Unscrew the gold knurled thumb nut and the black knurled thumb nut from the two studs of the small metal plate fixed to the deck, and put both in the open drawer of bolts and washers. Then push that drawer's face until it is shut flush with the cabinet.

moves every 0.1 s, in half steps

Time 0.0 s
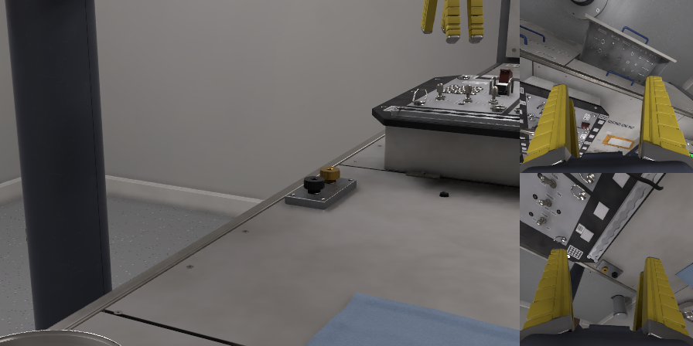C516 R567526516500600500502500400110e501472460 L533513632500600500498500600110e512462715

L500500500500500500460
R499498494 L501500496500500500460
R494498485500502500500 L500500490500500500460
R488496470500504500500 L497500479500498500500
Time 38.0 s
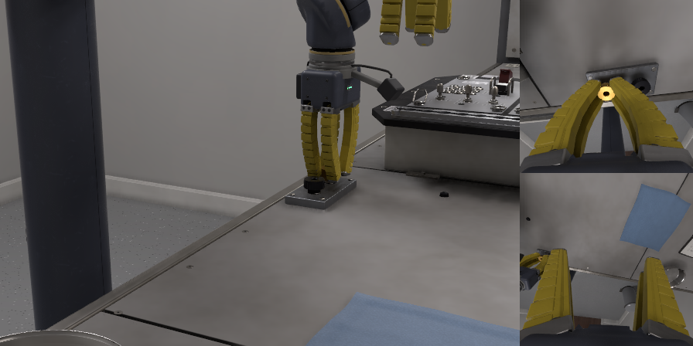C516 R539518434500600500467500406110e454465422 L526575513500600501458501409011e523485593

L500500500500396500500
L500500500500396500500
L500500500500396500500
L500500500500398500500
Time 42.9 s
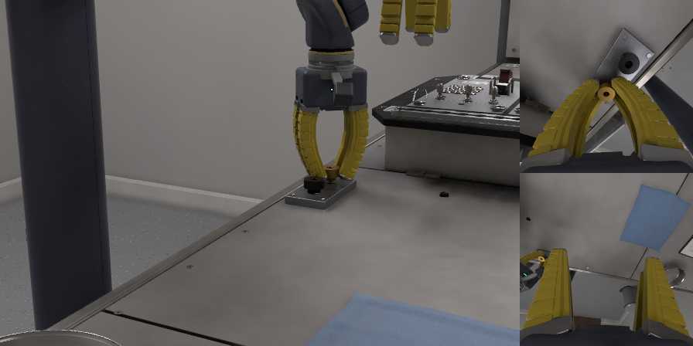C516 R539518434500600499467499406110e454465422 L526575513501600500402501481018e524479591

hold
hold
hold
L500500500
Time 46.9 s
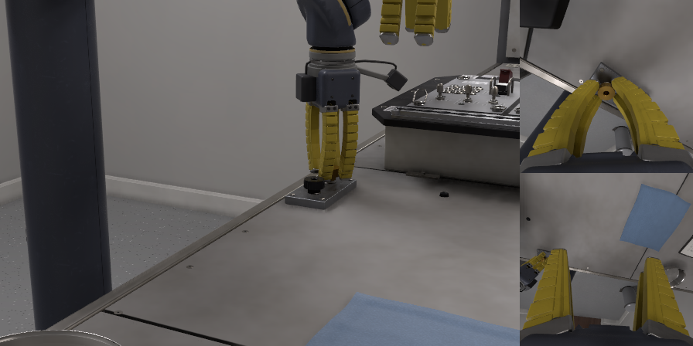C516 R539518434500600500467499406110e454465422 L526574513500600501523501403018e523487594

L500500500500516500500
L500502500500528500500
L500504500500540500500
L500502500500566500500
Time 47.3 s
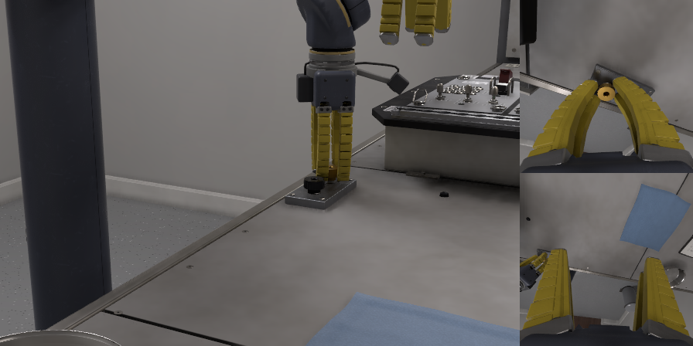C516 R539518434500600499467499406110e454465422 L526575513501600501499501400023e523486593

L498500500500594500500
L498500500500608500500
L500500498500612500500
L500500500500612500500
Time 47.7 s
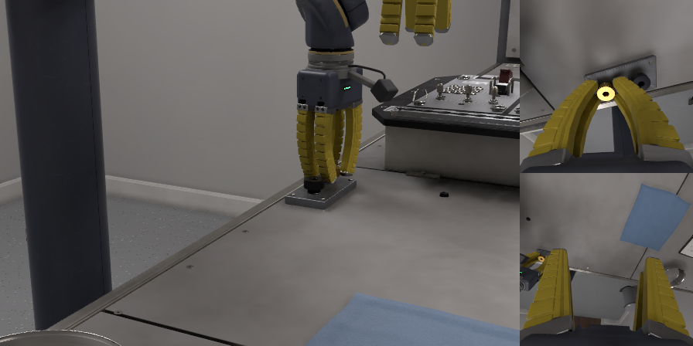C516 R539518434500600499467499406110e454465422 L526575512501600500429501429023e523482592

L500500500500612500500
L502498500500612500500
L500500500500612502500
L500500500500612502500
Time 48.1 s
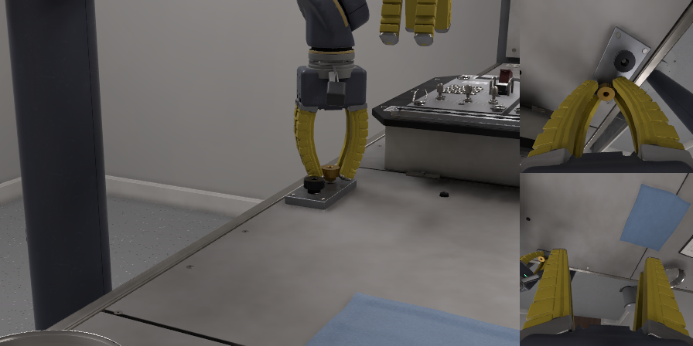C516 R539518434500600499467499406110e454465422 L526575513500600499400500502023e524477590

L500500500500612500500
L500500500500612500500
L500500500500610500500
L500498500500612500500
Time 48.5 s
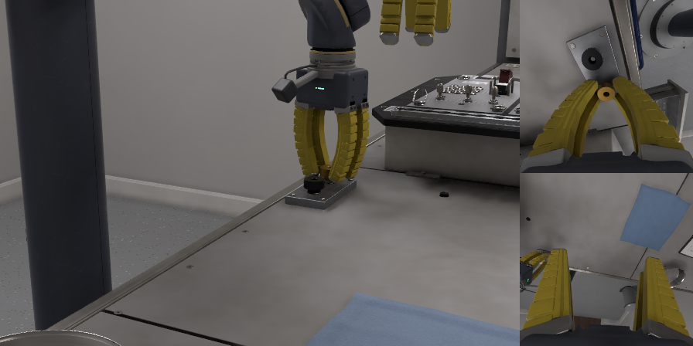C516 R539518434500600499467499406110e454465422 L526575513500600499431501573023e524474589

L500498500500608500500
L500502500500582500500e500508502
L500504500500554500500e501520508
L500504500500526500500e501518506
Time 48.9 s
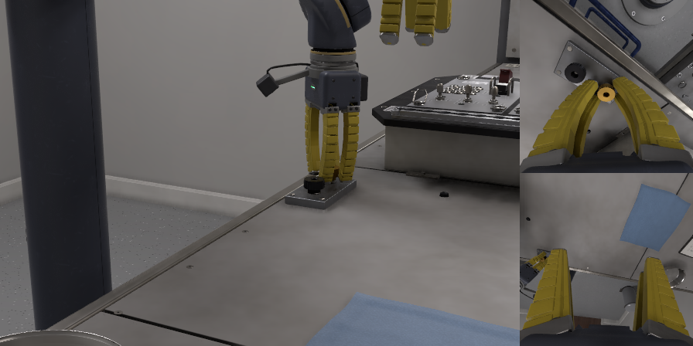C516 R539518434500600499467499406110e454465422 L526575513500600499478501598023e524475589

hold
hold
hold
L500500500500500500477
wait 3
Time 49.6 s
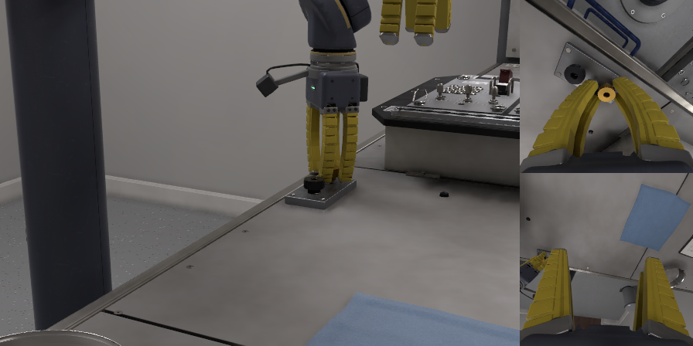C516 R539518434500600500467499406110e454465422 L526575512500600499479501598022e523476589

hold
hold
hold
hold
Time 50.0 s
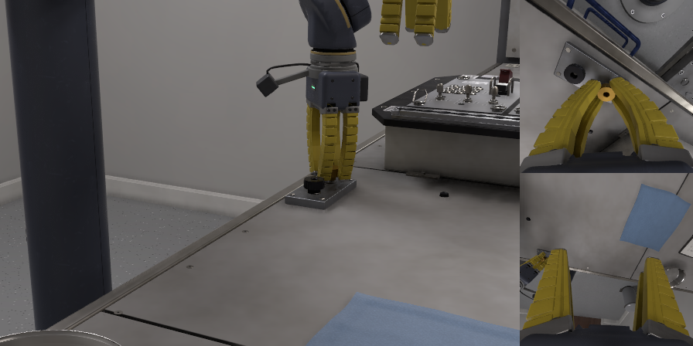C516 R539518434500600499467499406110e454465422 L526575513500600499479501598011e524476590

hold
L500500500
hold
hold
L500500500500490500500
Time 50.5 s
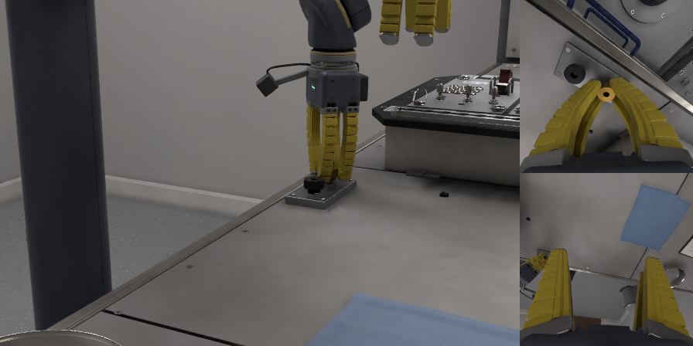C516 R539518434500600499467499406110e454465422 L526575513500600499479501598011e524476590

L500500500500474500500
L500500500500462500500
L500500500500458500500
L500500500500456500500
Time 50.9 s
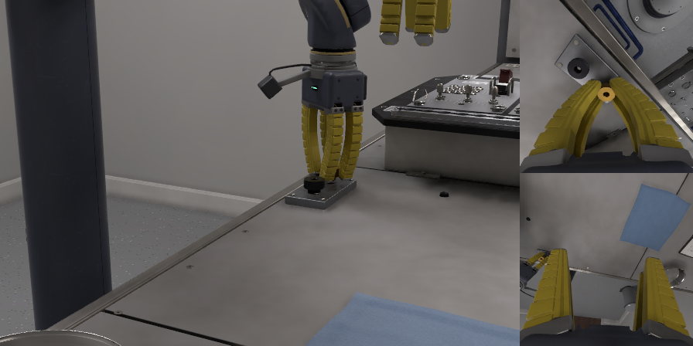C516 R539518434500600500467499406110e454465422 L526575513500600499457501590011e524476590

L500500500500456502500
L500500500500458502500
L500500500500458500500
L500500500502458500500
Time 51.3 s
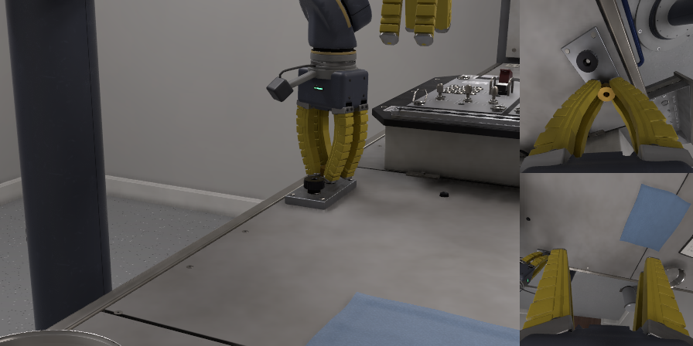C516 R539518434500600500467499406110e454465422 L526575513500600499431501573011e524478591

L500500500502456500500
L500500500500456500500
L500500500500458500500
L500500500500458502500
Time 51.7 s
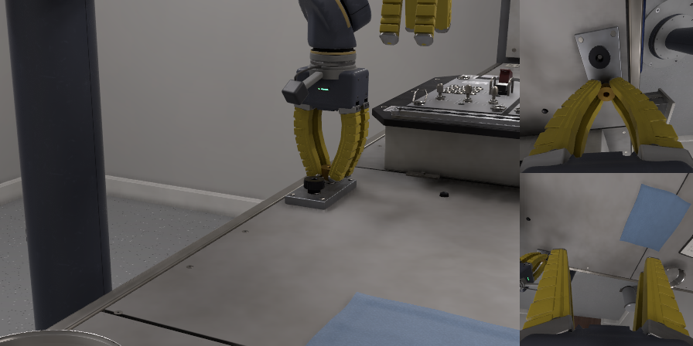C516 R539518434500600499467499406110e454465422 L526575513500600500412500548011e524479591

L500500500500460500500
L500500500500474500500
hold
hold
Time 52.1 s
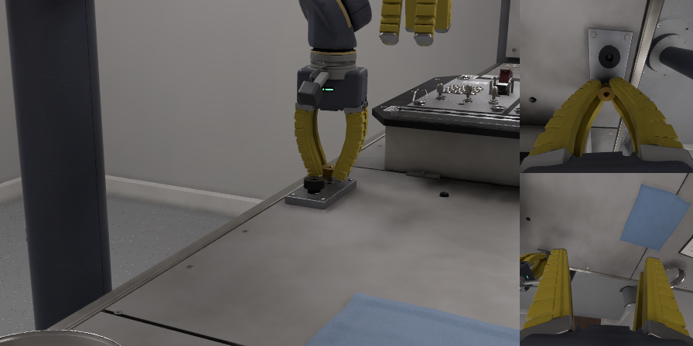C516 R539518434500600500467499406110e454465422 L526575513500600500405500530011e524479591

L500500500500494500500
L500500500500458500500
L500500500500418500500
L500500500500398502500
